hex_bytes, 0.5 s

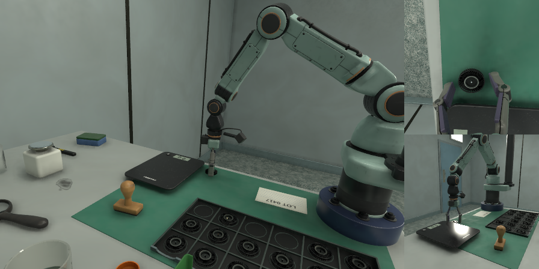R 51 322 676, 0 100 0, -11 0 -99, 54. Camera 338, 2 30 95, 100 -6 0

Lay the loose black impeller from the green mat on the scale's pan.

7FA8007D7800800800B0A
